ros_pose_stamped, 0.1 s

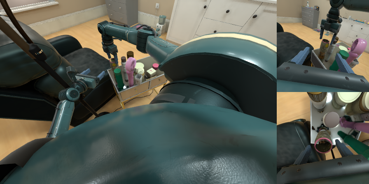R 611 -385 134, 0 0 -100, -100 7 0, 80. L 539 -201 179, 46 -86 -24, -88 -47 0, 87. Camera 76 -54 570, 37 -43 -83, -76 -65 0
right_pose: {position: {x: 0.6114, y: -0.3845, z: 0.1335}, orientation: {x: -0.681, y: 0.733, z: -0.002, w: 0.000}}
right_gripper: {position: 0.0800}
left_pose: {position: {x: 0.5390, y: -0.2010, z: 0.1794}, orientation: {x: 0.676, y: -0.406, z: 0.528, w: 0.316}}
left_gripper: {position: 0.0874}

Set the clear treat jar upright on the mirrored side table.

right_pose: {position: {x: 0.6089, y: -0.3840, z: 0.1656}, orientation: {x: -0.681, y: 0.733, z: -0.001, w: 0.001}}
left_pose: {position: {x: 0.5390, y: -0.2010, z: 0.1793}, orientation: {x: 0.675, y: -0.406, z: 0.529, w: 0.315}}
